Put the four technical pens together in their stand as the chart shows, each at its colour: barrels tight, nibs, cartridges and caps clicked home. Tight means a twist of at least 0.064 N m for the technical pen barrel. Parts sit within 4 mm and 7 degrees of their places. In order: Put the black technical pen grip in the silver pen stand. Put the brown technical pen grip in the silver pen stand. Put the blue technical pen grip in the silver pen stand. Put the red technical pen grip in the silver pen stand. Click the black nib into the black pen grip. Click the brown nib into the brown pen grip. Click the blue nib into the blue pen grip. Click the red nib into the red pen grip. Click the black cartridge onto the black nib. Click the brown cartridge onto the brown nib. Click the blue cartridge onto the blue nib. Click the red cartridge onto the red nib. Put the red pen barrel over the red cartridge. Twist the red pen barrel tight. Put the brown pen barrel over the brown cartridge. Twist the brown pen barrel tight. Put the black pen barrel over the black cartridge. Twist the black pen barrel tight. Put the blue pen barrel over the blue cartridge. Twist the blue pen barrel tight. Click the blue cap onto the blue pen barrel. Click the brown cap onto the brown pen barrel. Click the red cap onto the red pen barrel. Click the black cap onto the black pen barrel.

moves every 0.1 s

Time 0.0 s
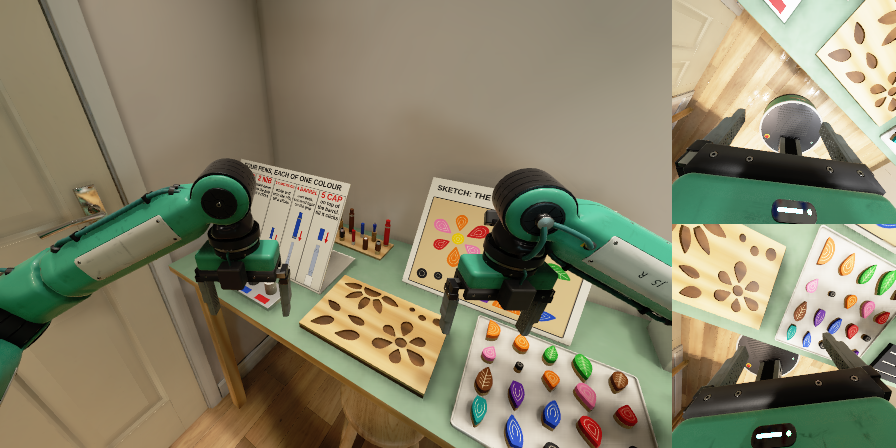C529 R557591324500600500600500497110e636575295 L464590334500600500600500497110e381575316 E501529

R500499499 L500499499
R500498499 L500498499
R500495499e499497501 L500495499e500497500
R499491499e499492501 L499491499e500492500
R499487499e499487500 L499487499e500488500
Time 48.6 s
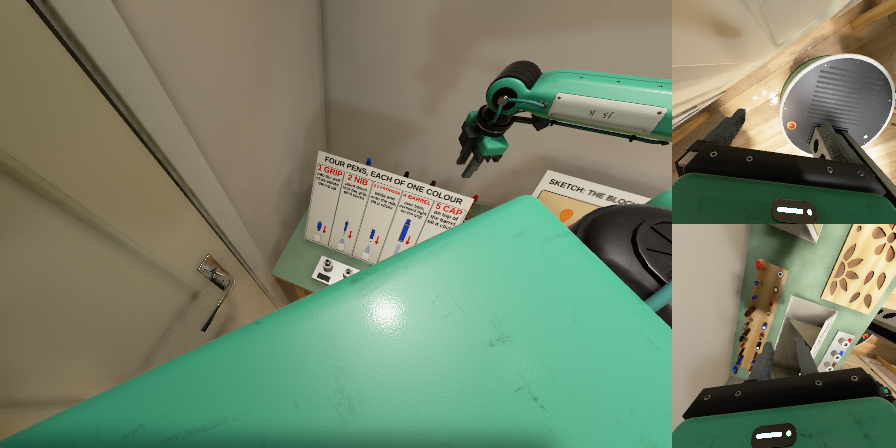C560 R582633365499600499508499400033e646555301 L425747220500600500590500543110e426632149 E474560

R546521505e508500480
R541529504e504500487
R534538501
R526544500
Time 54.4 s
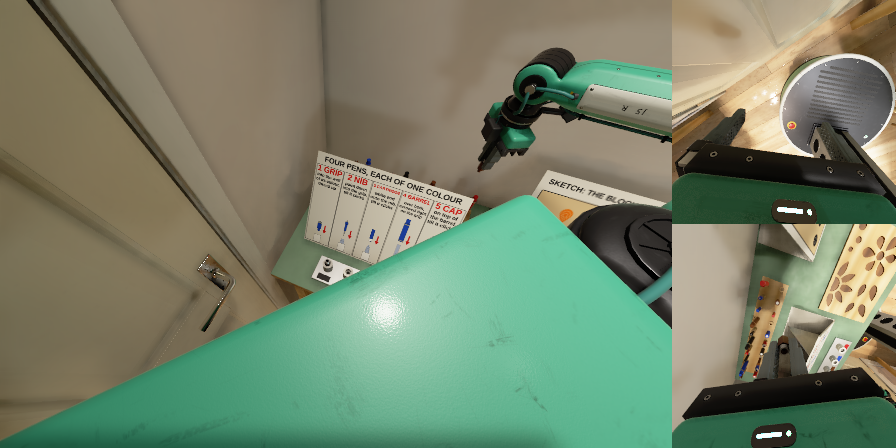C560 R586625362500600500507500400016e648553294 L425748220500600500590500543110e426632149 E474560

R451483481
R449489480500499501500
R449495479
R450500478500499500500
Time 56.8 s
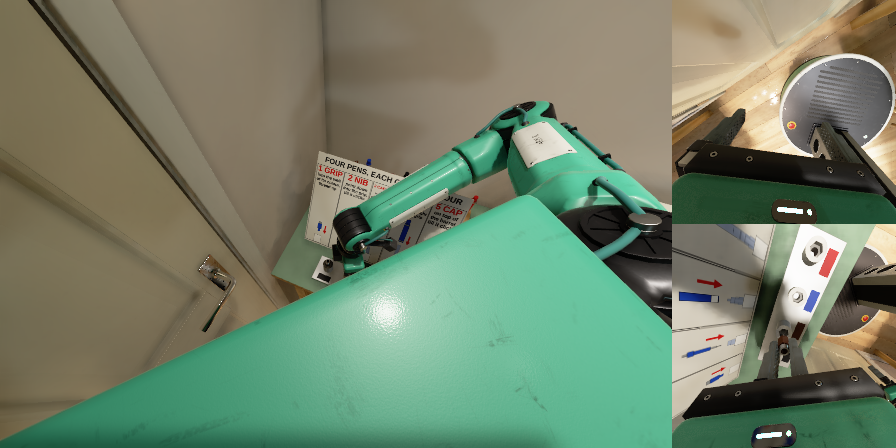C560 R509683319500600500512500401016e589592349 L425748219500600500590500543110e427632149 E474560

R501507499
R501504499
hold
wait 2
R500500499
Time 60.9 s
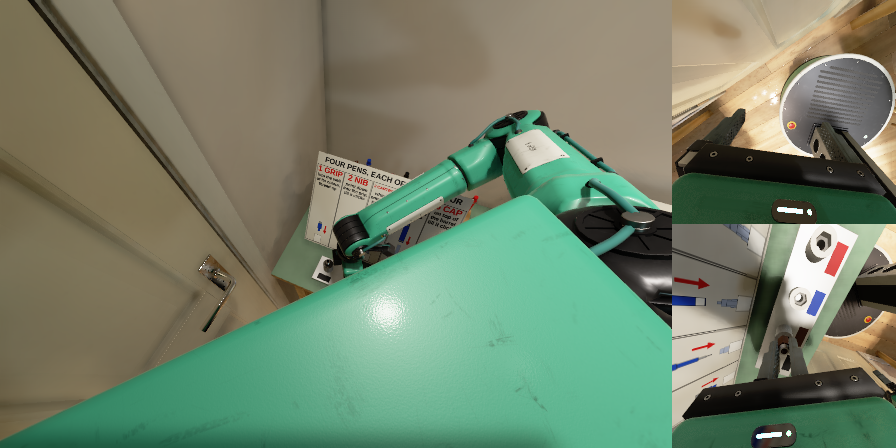C560 R509690320500600499512499401016e588596348 L425748219500600500590500543110e427632149 E474560

R501501499
R501502499
R500499499
hold
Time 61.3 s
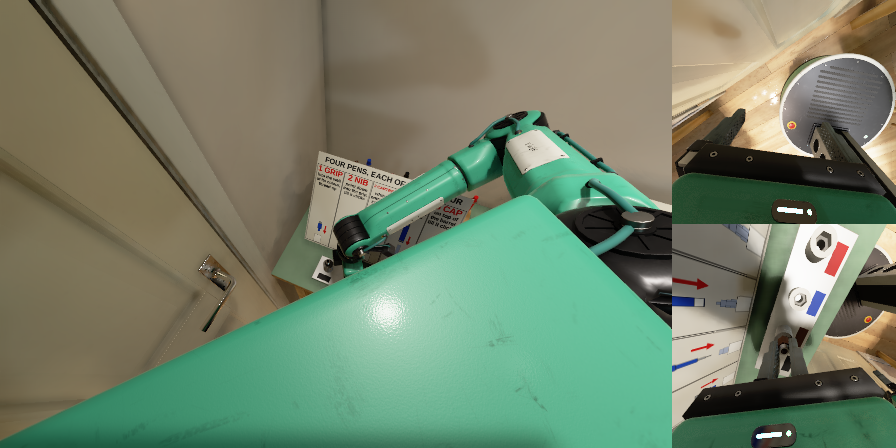C560 R509690319500600500512500401016e588596348 L425748219500600500590500543110e427632149 E474560

hold
R501499499
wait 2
R500500499
R500501499
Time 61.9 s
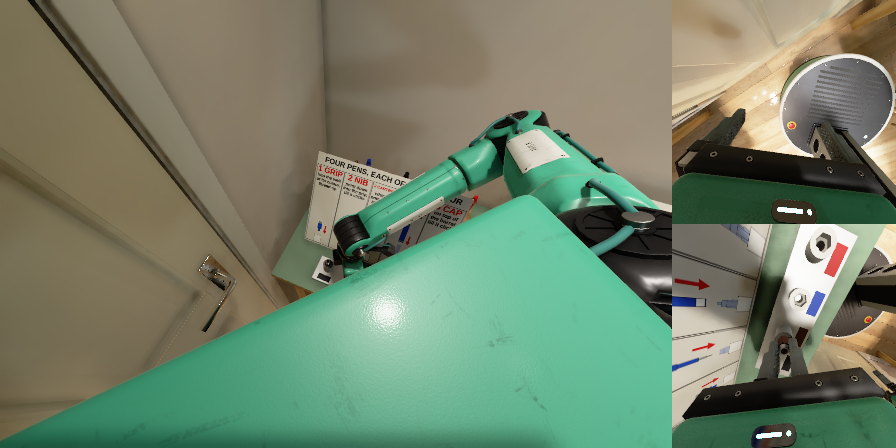C560 R509690319500600500512500401016e588596348 L425748219500600500590500543110e427632149 E474560

R501502499
R501502499
R501502500
R501503500
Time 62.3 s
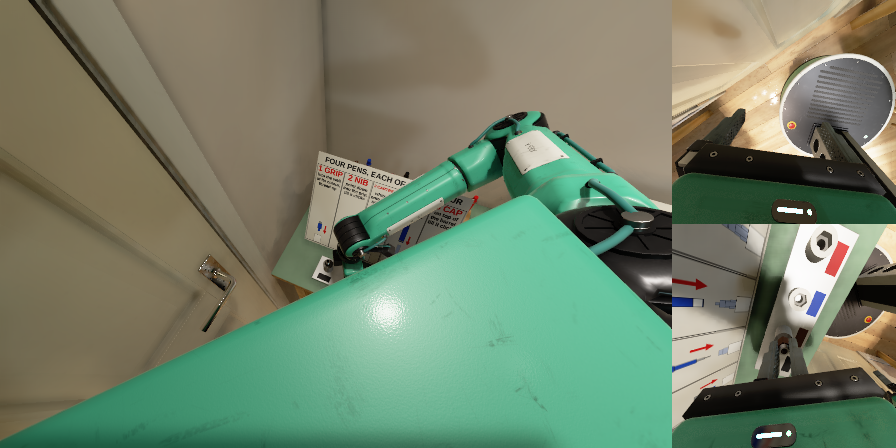C560 R509691319500600500512500401016e588597348 L425748219500600500590500543110e427632149 E474560

R501503499
R501502499
R501502499
R501502500
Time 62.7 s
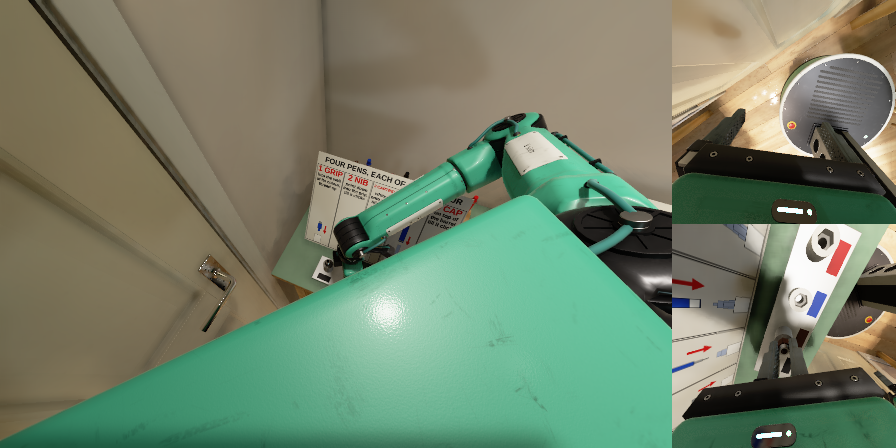C560 R509692319500600500512500401016e587597348 L425748219500600500590500543110e427632149 E474560

R501502500
R501502499
R501503499
hold
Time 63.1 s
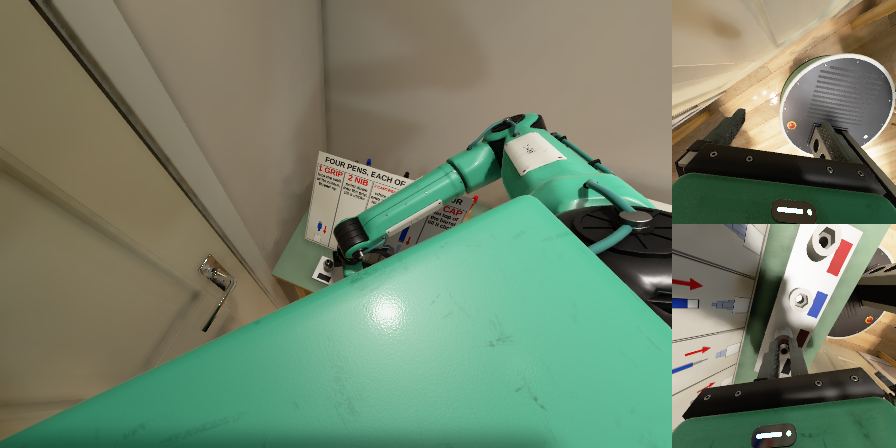C560 R509693320500600500512500401016e587598348 L425748219500600500590500543110e427632149 E474560

hold
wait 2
R500502499
R501502500
R502502499
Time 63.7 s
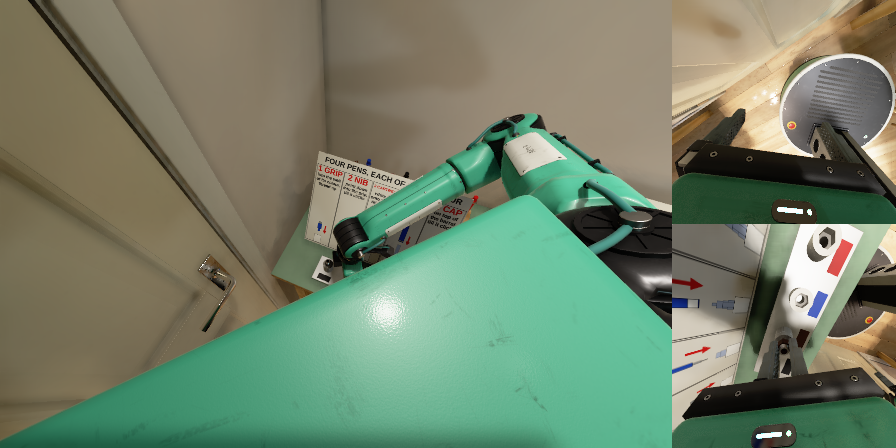C560 R509693320500600499512499401016e587598348 L425748220500600500590500543110e427632149 E474560

hold
R502502498
R501502497
hold
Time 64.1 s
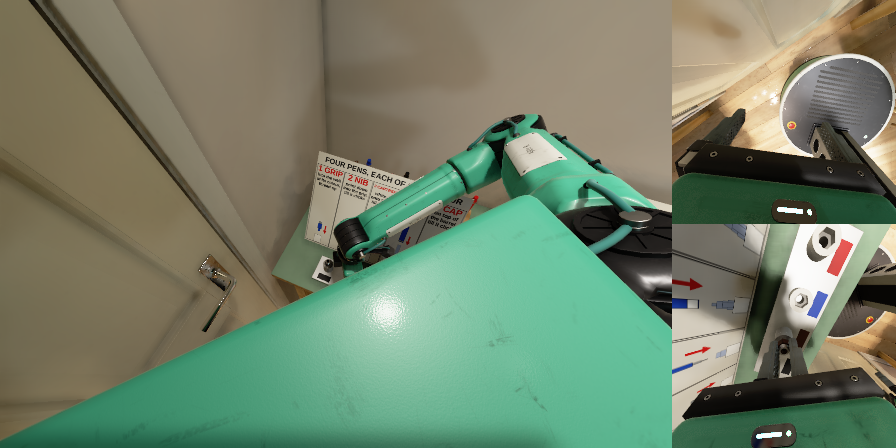C560 R509693319500600500512500401016e587598347 L425748219500600500590500543110e427632149 E474560

R500502498
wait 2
R499502499
R499502500
R499502501
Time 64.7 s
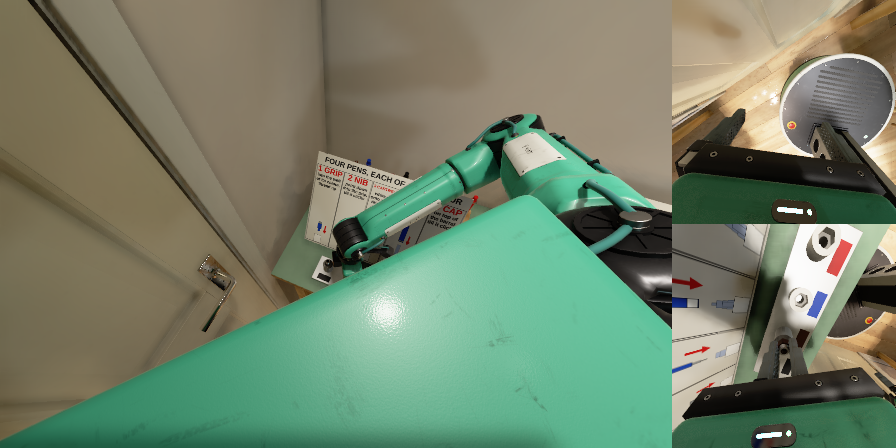C560 R509693320501600500512500401016e587598348 L425748220500600500590500543110e427632149 E474560

R500502501
R501502501
R502502502
hold
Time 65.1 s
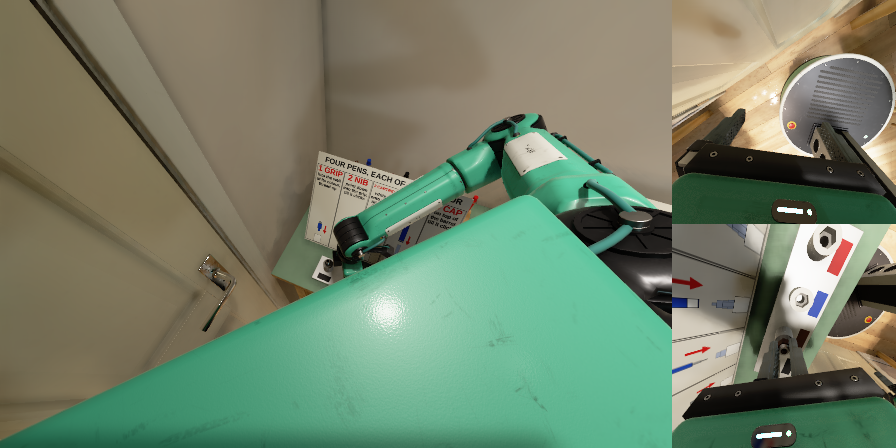C560 R509693320500600499512499401016e587597348 L425748220500600500590500543110e427632149 E474560

R503502501
R504502501
R504502500
R504503499
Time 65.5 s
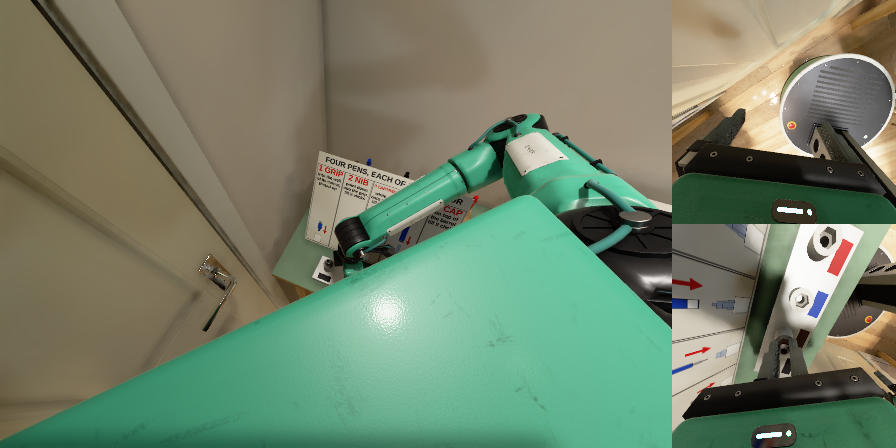C560 R509693320499600499512499401016e588597348 L426748220500600500590500543110e427632149 E474560

hold
R505503498
R504502497
R504503497
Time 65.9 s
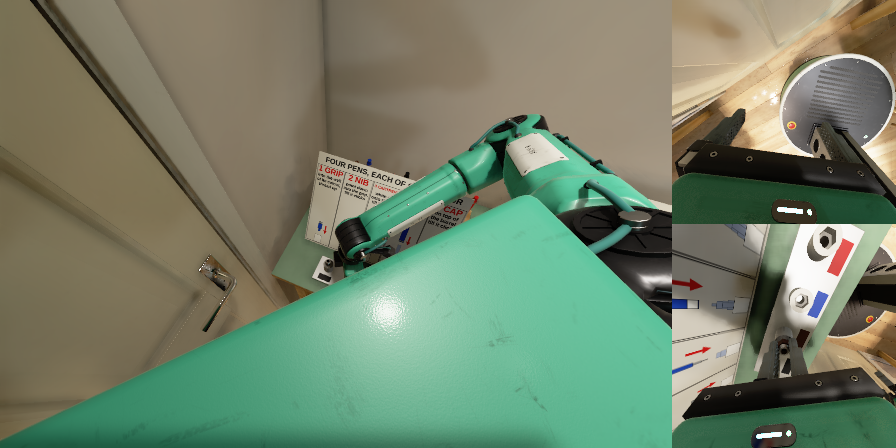C560 R509693320499600500512500401016e589598347 L426748219500600500590500543110e427632149 E474560

R503503496
hold
R502502496
R501503496
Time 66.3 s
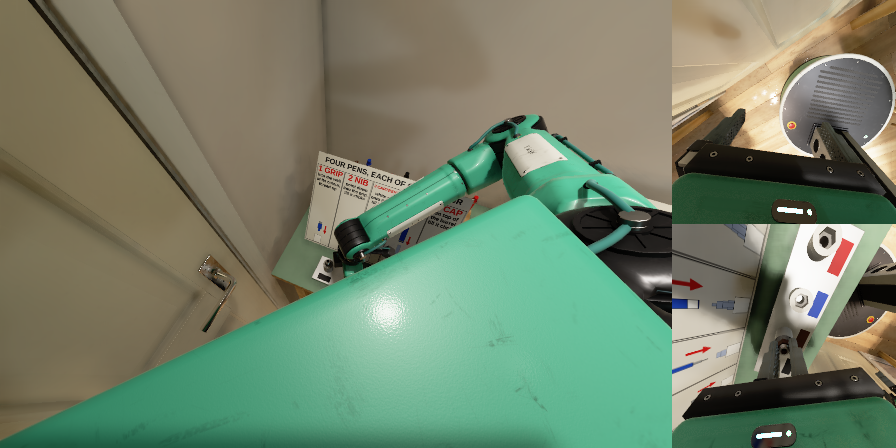C560 R509693319500600501512501401016e588598347 L426748219500600500590500543110e427632149 E474560

hold
R500502496
R500502497
R499502498
R499502499
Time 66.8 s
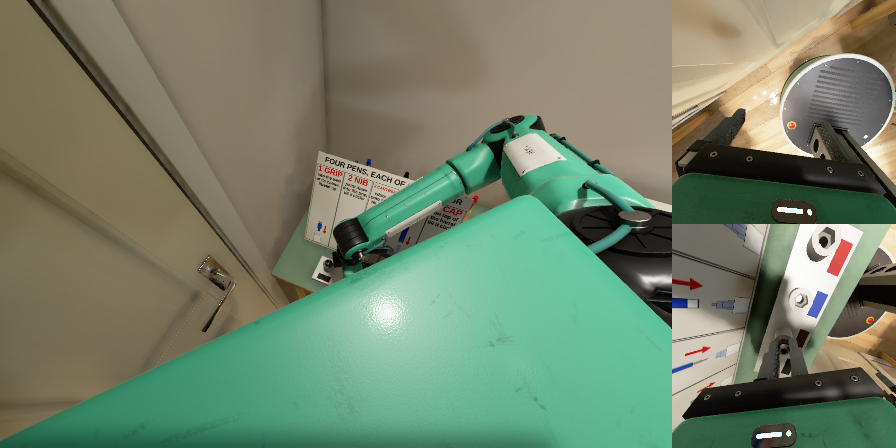C560 R509693319500600500512500401016e587598347 L425748219500600500590500543110e427632149 E474560

hold
R499502500
R500502501
hold
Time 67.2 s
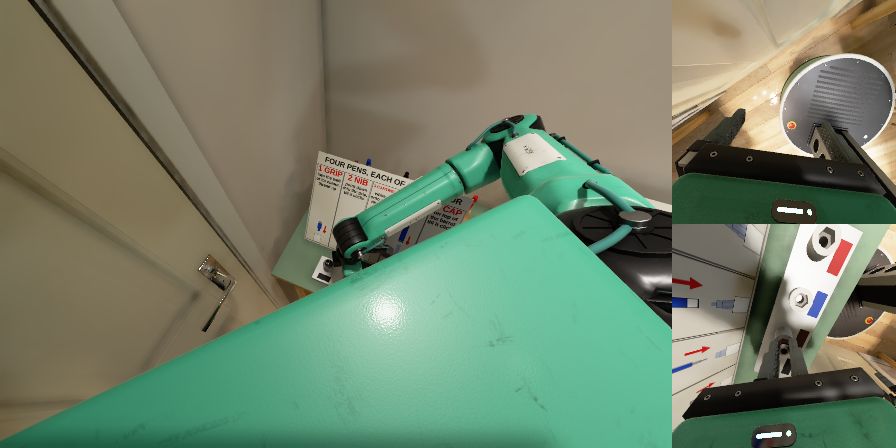C560 R509693320501600500512500401016e587598348 L425748220500600500590500543110e427632149 E474560

R501502502
R502502502
hold
R503502501
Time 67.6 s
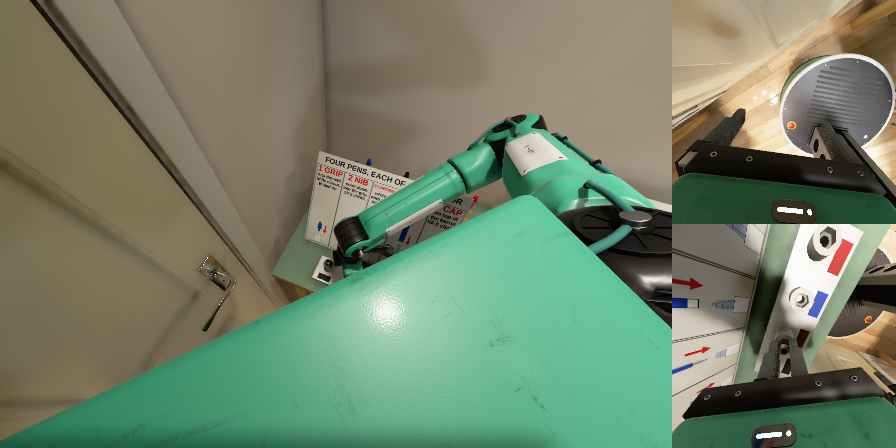C560 R509693320500600499512499401016e588598348 L425748220500600500590500543110e427632149 E474560

R504502500
hold
R503502499
hold
R503503498
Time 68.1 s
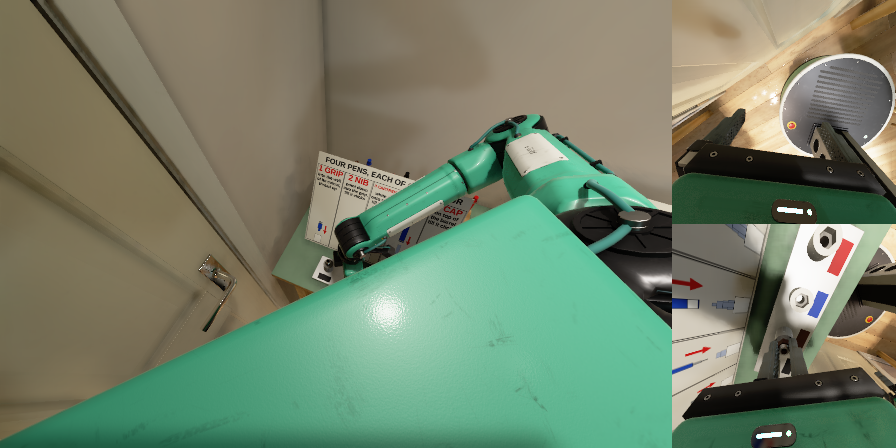C560 R509693320499600500512500401016e588598347 L426748220500600500590500543110e427632149 E474560

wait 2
R502502499
hold
R503503498500502499500
R502502499
R502502499500499500500
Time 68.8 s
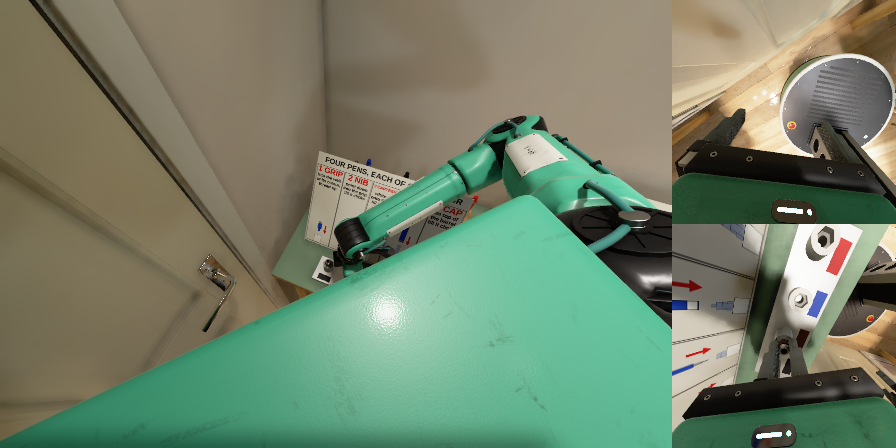C560 R509693320500600500510500401016e588598347 L426748219500600500590500543110e427632149 E474560

R502503499500497500500
R502503499500497499500
R502502499500500499500
R502502499500503500500
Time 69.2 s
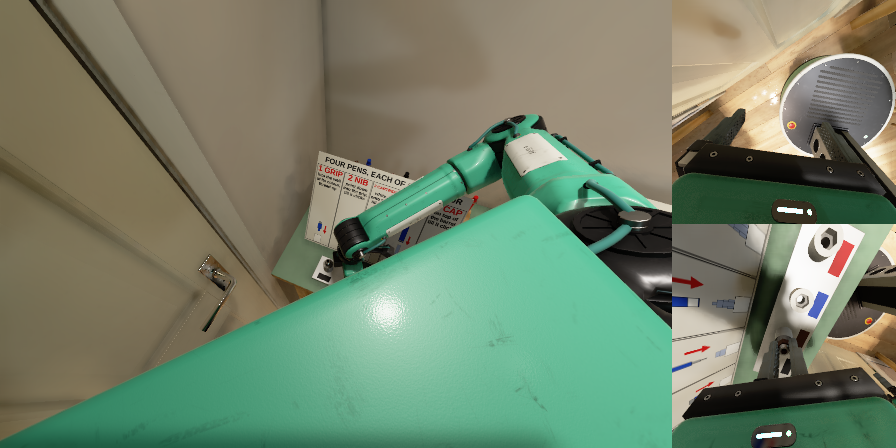C560 R509693320500600500513500401016e588598347 L426748220500600500590500543110e427632149 E474560

R502502499500503500500
R502502499500500499500
R502503499500497499500
R502502498
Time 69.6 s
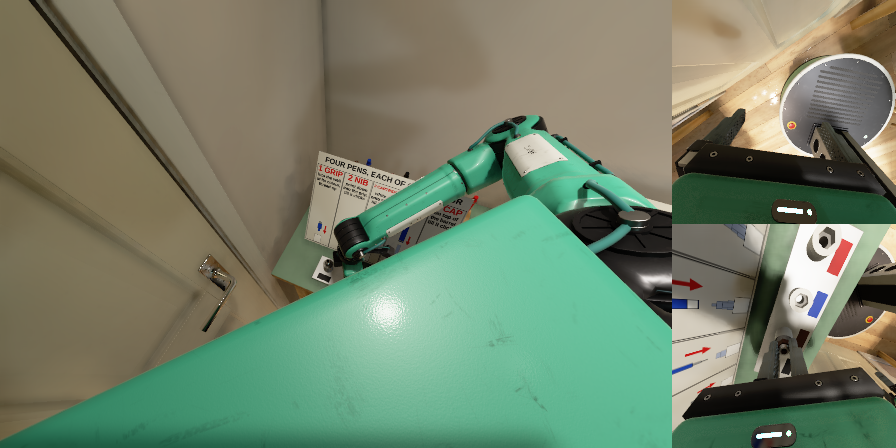C560 R509693320500600500512500401016e588598347 L425748220500600500590500543110e427632149 E474560

hold
R502503499500502500500
R502503498500503500500
R501502498
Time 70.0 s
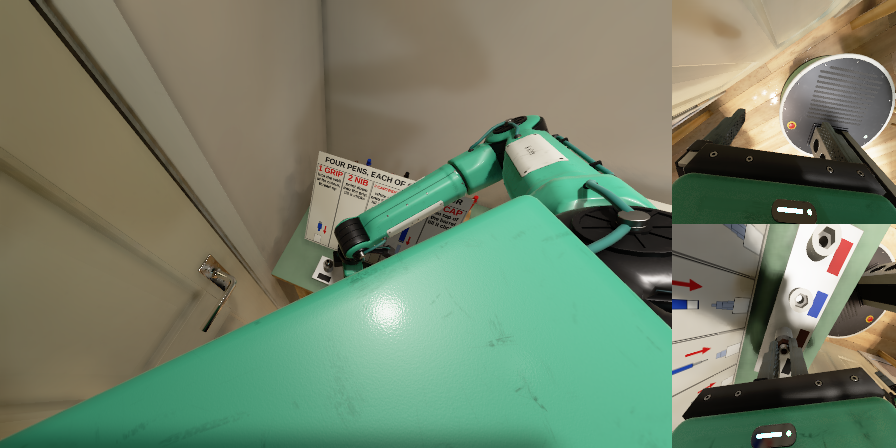C560 R509693320499600500511500401016e588598347 L425748219500600500590500543110e427632149 E474560

R501502498500498499500
R501502498500496499500
R500502498500498500500
R500502499500502500500
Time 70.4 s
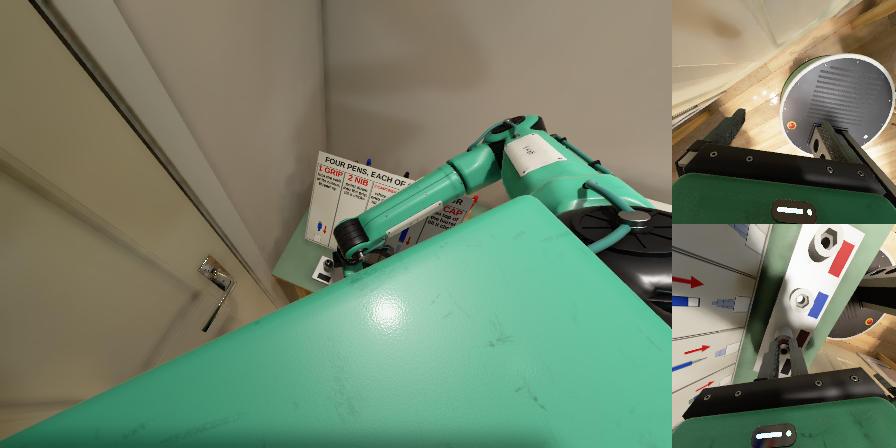C560 R509693319500600500513500401016e588598347 L425748219500600500590500543110e427632149 E474560

R500502499500504500500
R501502500
R500502500500499500500
R500502500500496500500
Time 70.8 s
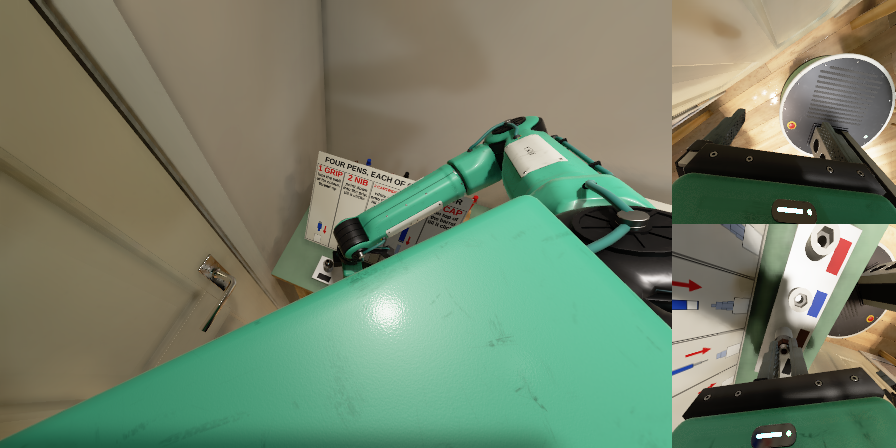C560 R509693320500600500511500401016e588598347 L425748220500600500590500543110e427632149 E474560

R501502501
R502502501500501500500
R502502500500504500500
hold
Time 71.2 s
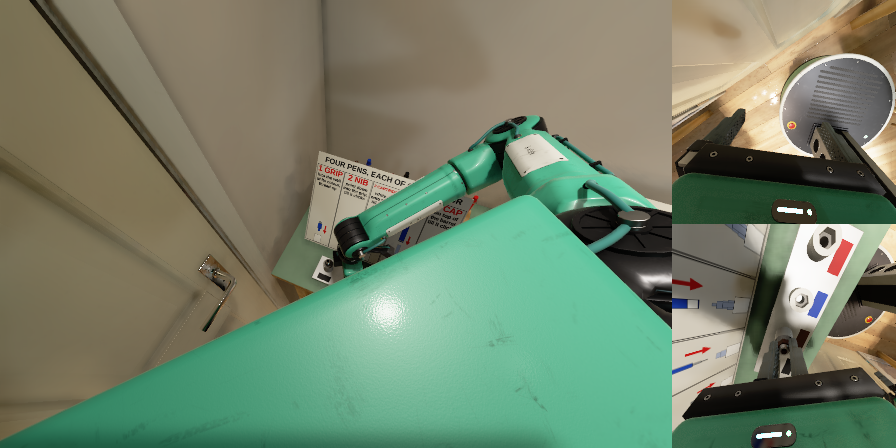C560 R509693320500600499511499401016e588598347 L425748220500600500590500543110e427632149 E474560

R502502499501500500500
R502503499501497500500
R502502498
R502503498500499499500
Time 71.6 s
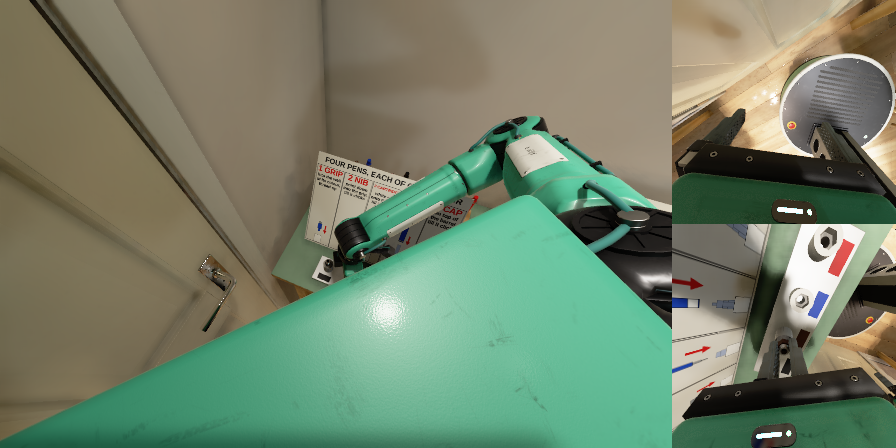C560 R509693320499600500513500401016e588598347 L425748220500600500590500543110e427632149 E474560

R501502498500502499500
R501502497500503500500
R500502497500501500500
R500502498499498500500
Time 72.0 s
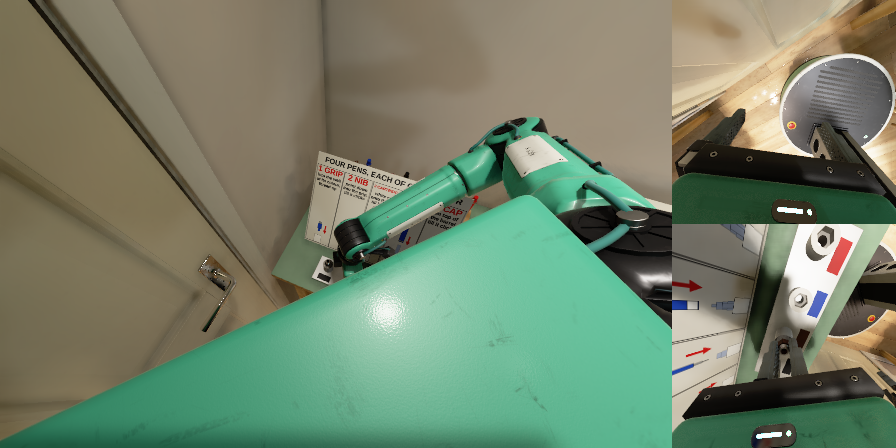C560 R509693319500600501511501401016e588599347 L425748219500600500590500543110e427632149 E474560

R499503498499496500500
R499502498500498500500
R499502499500502500500
R499502500500504500500
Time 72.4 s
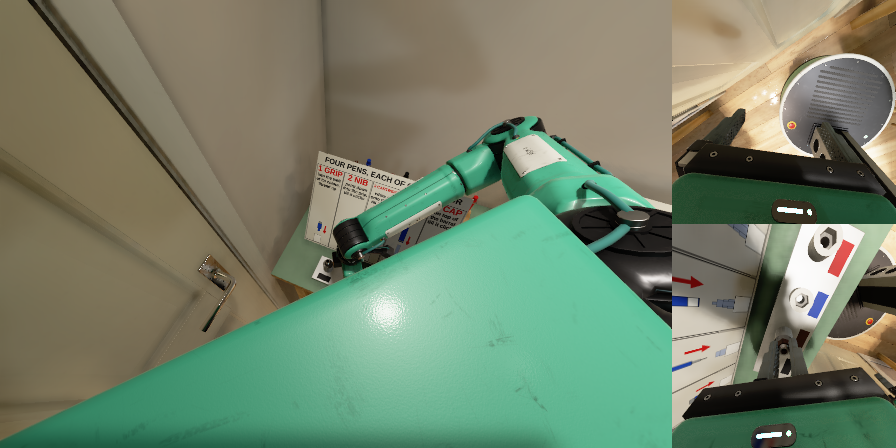C560 R509693319500600500512500401016e587599347 L425748219500600500590500543110e427632149 E474560

hold
R500502501500498501500
R500502501500496501500
R500502502
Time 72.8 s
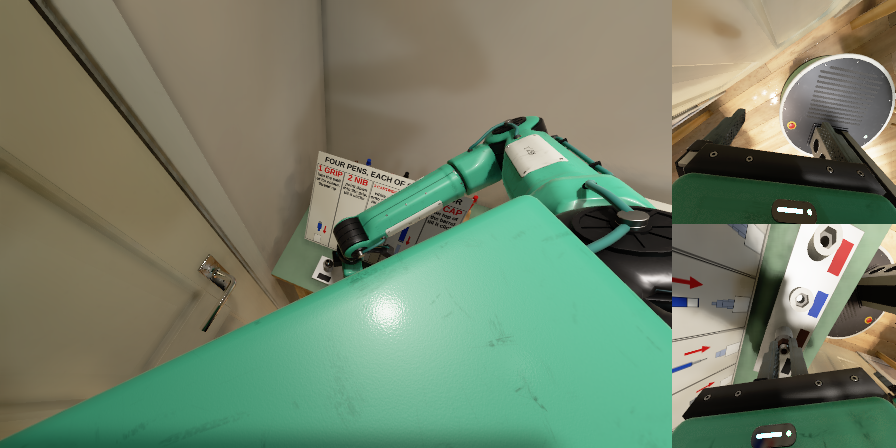C560 R509693320500600499513499401016e588598347 L425748220500600500590500543110e427632149 E474560

R501502501501501500500
R502502501501504500500
R502502502
R503502501501500500500
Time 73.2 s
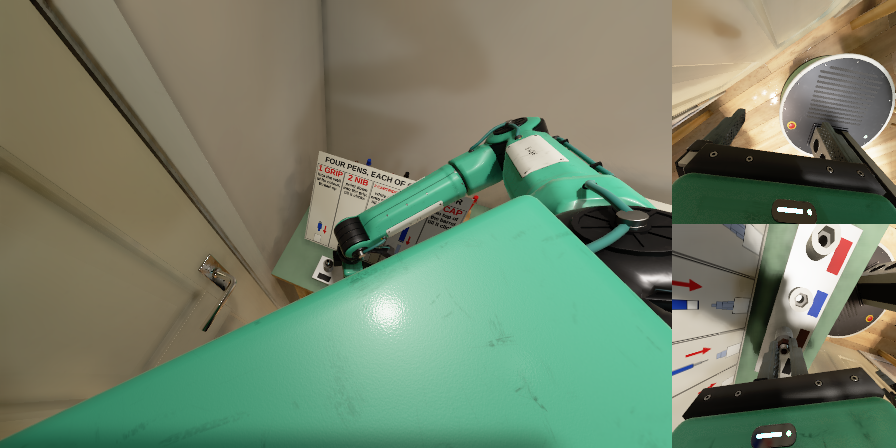C560 R509693320500600499510499401016e589598347 L425748220500600500590500543110e427632149 E474560

R503502500501497500500
R503502500501497499500
R504503500500500499500
R504503499500503499500
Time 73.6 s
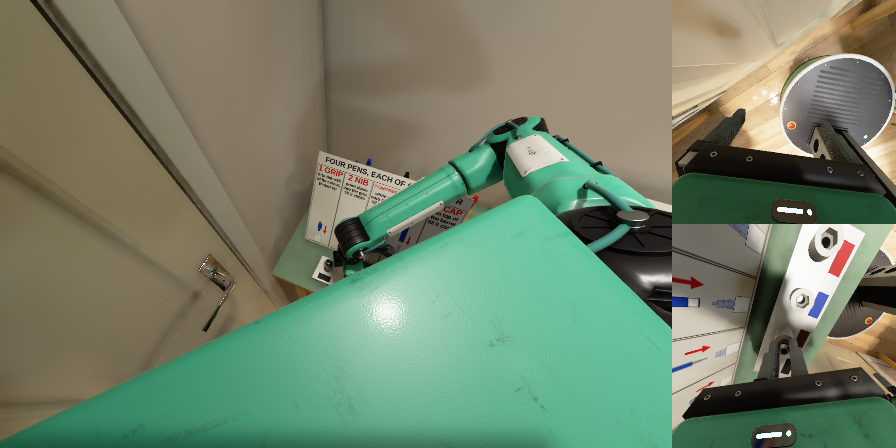C560 R509693320499600499513499401016e589598347 L426748220500600500590500543110e427632149 E474560

R504502498
hold
R503503497500498499500
R503503497500497499500
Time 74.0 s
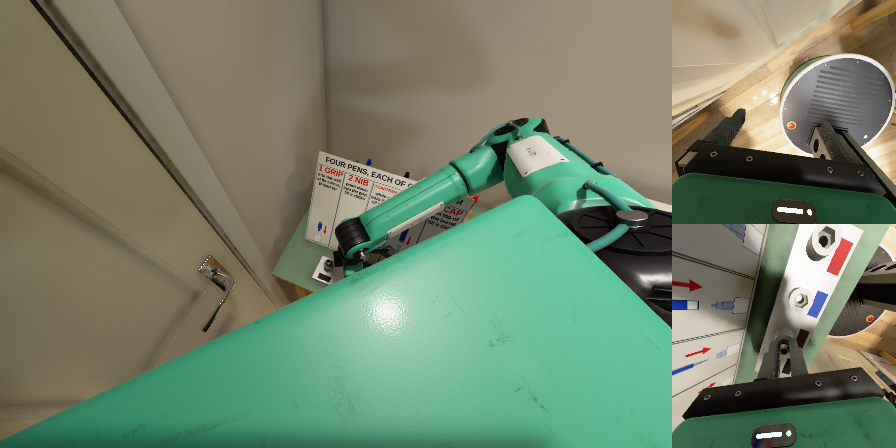C560 R509693320499600500512500401016e589599346 L426748219500600500590500543110e427632149 E474560

R503503496
R502503496500502499500
R502503496500504499500
R501503496499502500500
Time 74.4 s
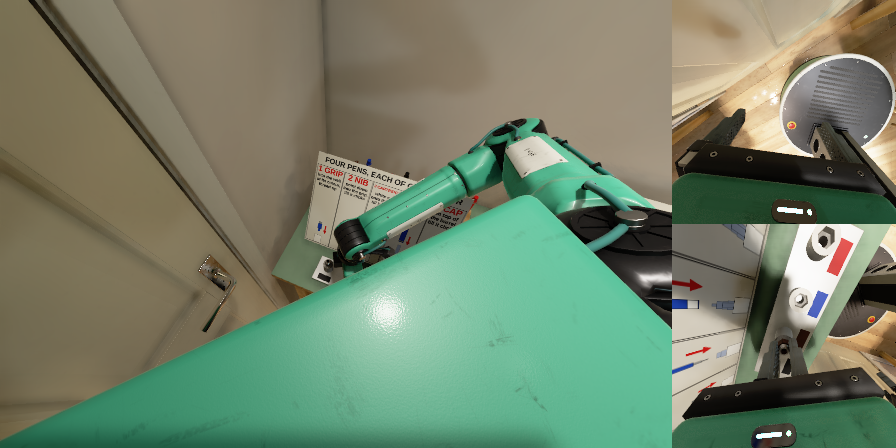C560 R509693319500600501510501401016e589599346 L425748219500600500590500543110e427632149 E474560

R501502496499498500500
R500502496499496500500
R500502497
R500503498499501500500
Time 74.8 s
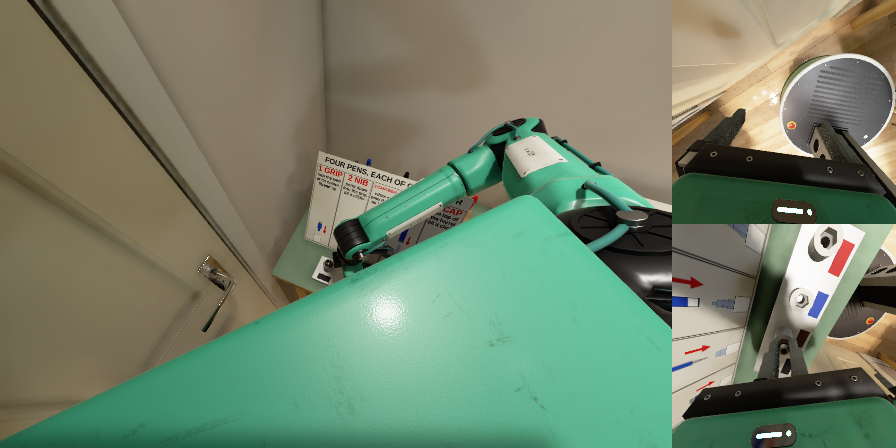C560 R509693319500600501513501401016e588599346 L425748219500600500590500543110e427632149 E474560

R500502498499504500500
R501502498
R500502498500499500500
R500502498500496500500
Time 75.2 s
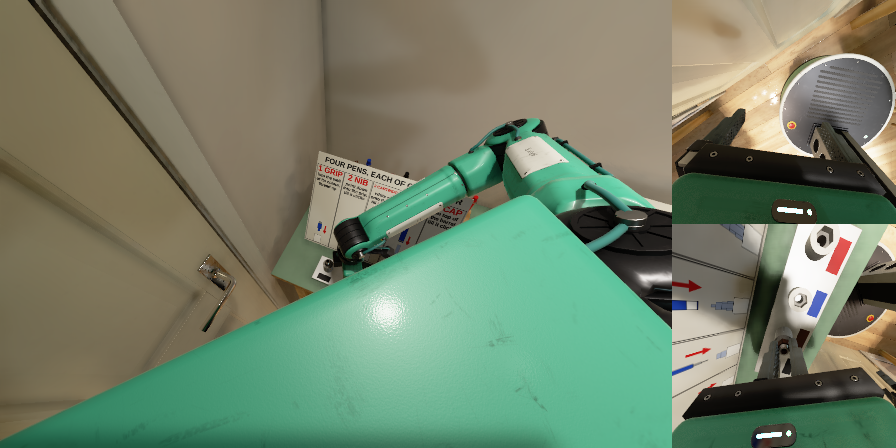C560 R509693319500600500510500401016e588599346 L425748219500600500590500543110e427632149 E474560

R501502498
R501502498500500500500
R501502499500503500500
R501503499500503500500
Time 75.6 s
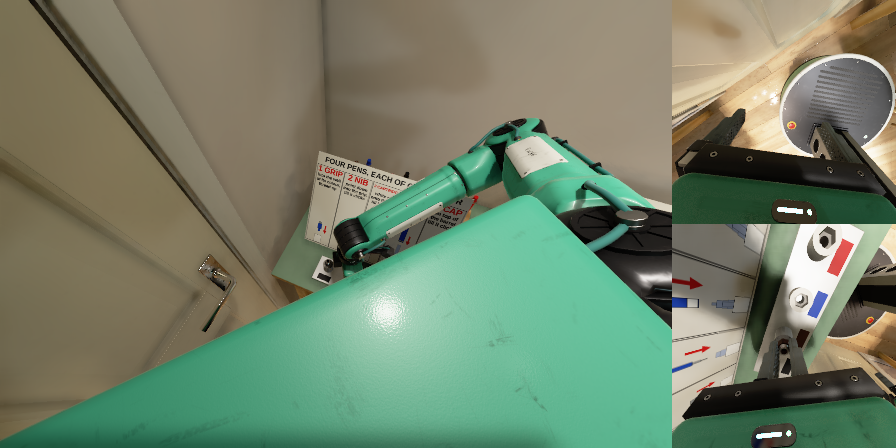C560 R509693319500600500512500401016e588599346 L425748219500600500590500543110e427632149 E474560

R501502498500500500500
R501502499500497500500
R501502499500497500500
R501503499500499500500
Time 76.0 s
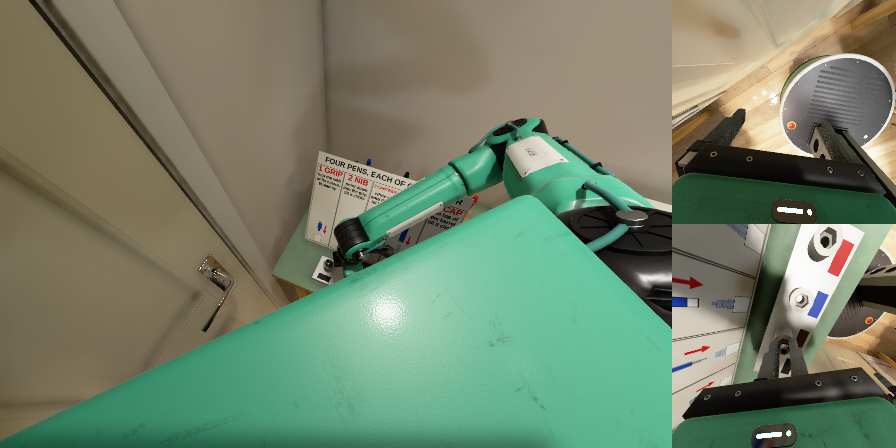C560 R509693320500600500513500401016e589599346 L425748219500600500590500543110e427632149 E474560

R501502498500503500500
R501502499
hold
R500503499500498500500
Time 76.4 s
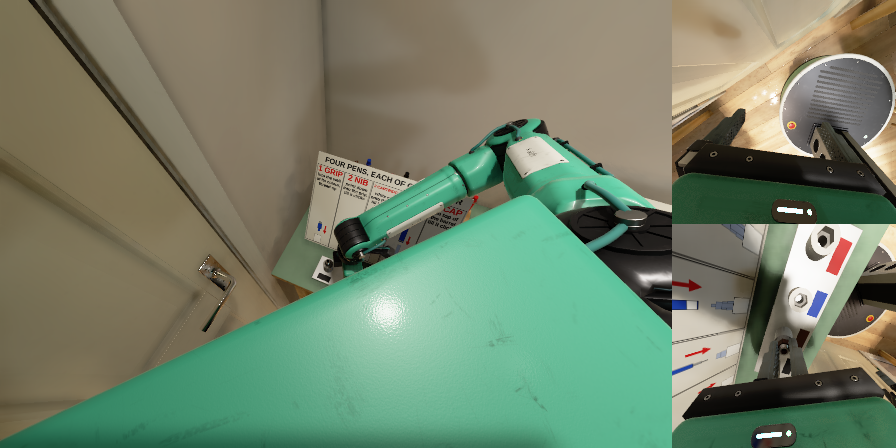C560 R509693319500600500511500401016e589599346 L425748219500600500590500543110e427632149 E474560

R500502499500496500500
R500502499500498500500
R500502500500502500500
R500502500500504500500
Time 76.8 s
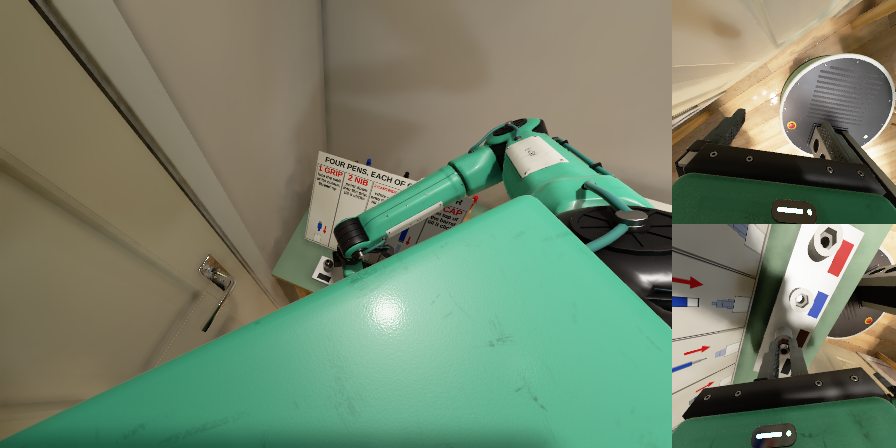C560 R509693320500600500512500401016e588599346 L425748220500600500590500543110e427632149 E474560

R501502500
R501502500501498500500
R501502501501496500500
hold
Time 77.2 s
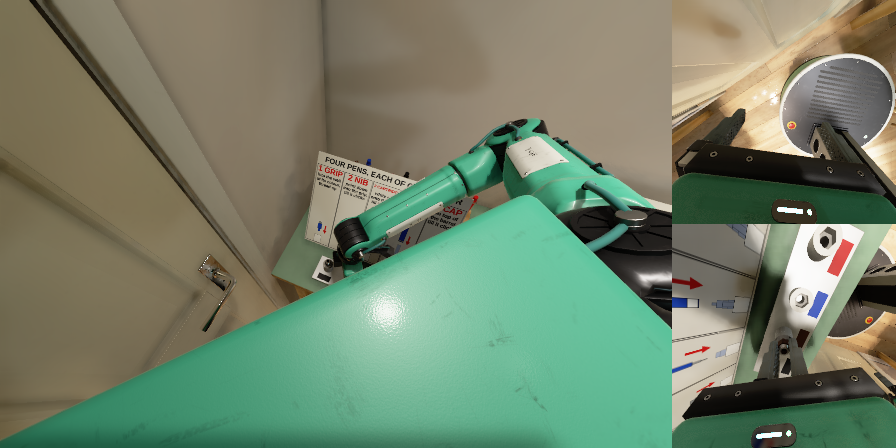C560 R509693320500600500513500401016e589599346 L425748220500600500590500543110e427632149 E474560

R502503500500501500500
R502502499500504500500
hold
R502502499501499499500
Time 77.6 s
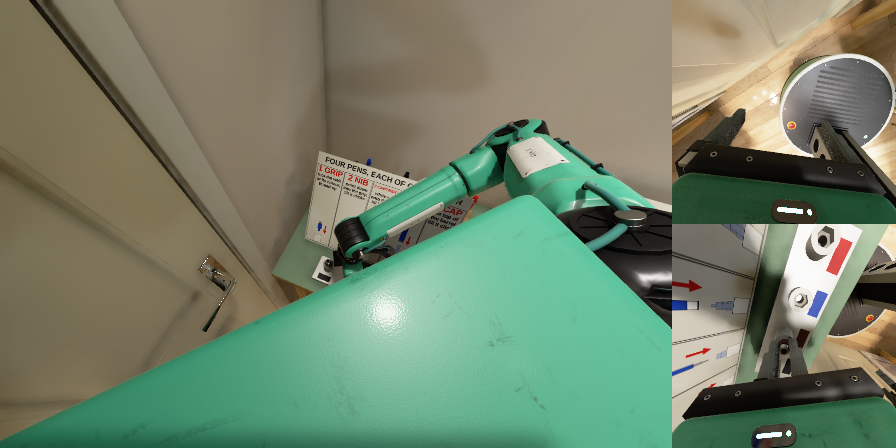C560 R509693320500600499510500401016e589599346 L425748220500600500590500543110e427632149 E474560

R501503498501496499500
R501502498500497500500
R502502498500500500500
R501502498500503500500
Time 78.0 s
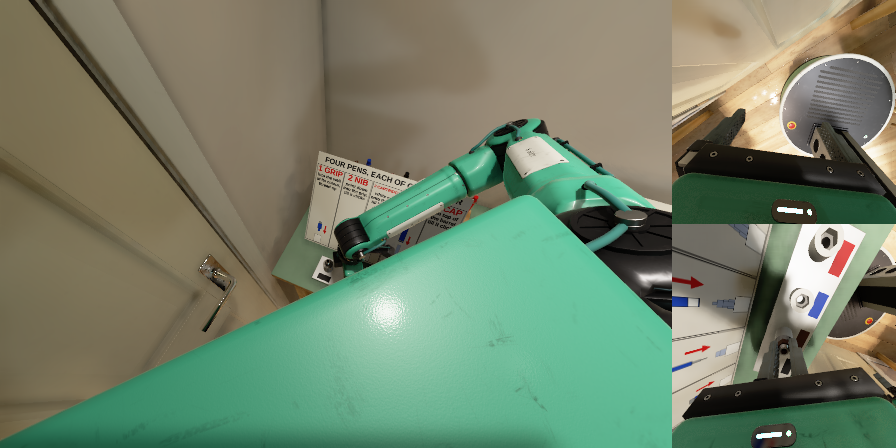C560 R509693320500600500513500401016e589599346 L425748220500600500590500543110e427632149 E474560

R500503498500504500500
R499502498499501500500
R500502499499497500500
R499502499500496500500
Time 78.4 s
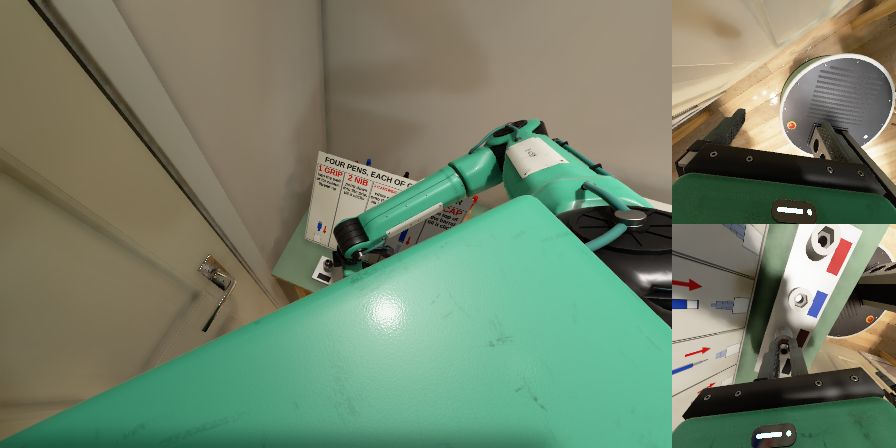C560 R509693320500600500511500401016e588599346 L425748220500600500590500543110e427632149 E474560

R499502499500499500500
R500502500500503500500
R500502501500504500500
R501502501501501500500
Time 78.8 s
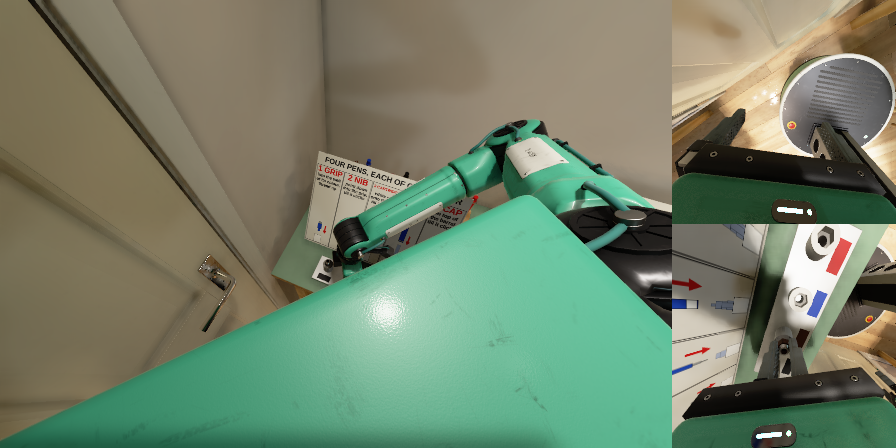C560 R509693320500600499510499401016e589600346 L425748220500600500590500543110e427632149 E474560

R501502501501498500500
R502502501500496500500
R502502501500498500500
R503502501501502500500
